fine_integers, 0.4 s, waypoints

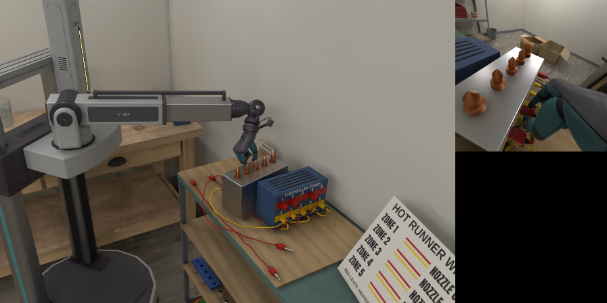R 682 273 970, 35 -5 -93, -43 -89 -12, 0, tips 15 35 120, 16 68 123, 7 32 72, -7 28 65, -17 31 57. Base. Camera 1206 -1182 1884, -35 80 -48, 92 40 1
68167,27327,97003,-29716,7144,-5611,38,1460,3476,12000,1564,6812,12258,672,3218,7196,-747,2802,6546,-1688,3108,5733,0,0,0

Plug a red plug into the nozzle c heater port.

68119,27406,96983,-29716,7142,-5608,847,1459,2801,12109,1501,6743,12258,675,3501,8324,-838,2986,7391,-1780,3227,6802,-6,-2,-1
